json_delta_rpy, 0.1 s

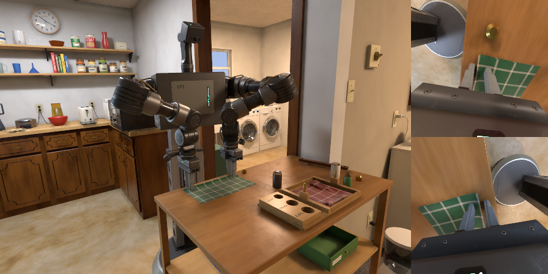R 365 -111 878, 0 0 -100, -98 -20 0, 22. L 320 106 880, 0 0 -100, 98 20 0, 22. Base. Camera 1223 -343 1273, -92 33 -21, 35 94 -4

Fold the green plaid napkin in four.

{"right": {"position": {"x": 2.4, "y": -1.3, "z": 12.6}}, "left": {"position": {"x": 0.8, "y": -0.4, "z": 10.6}, "rotation": {"roll": 0.0, "pitch": 0.0, "yaw": -1.0}}}
